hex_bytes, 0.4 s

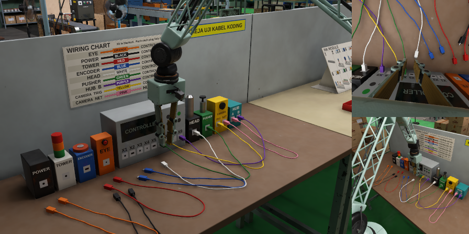R -48 583 1241, -3 100 5, -82 0 -57, 27. Base. Camera 1540, -1 37 93, 100 2 0

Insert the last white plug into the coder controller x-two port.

8D69148977F87F4860D86800800800
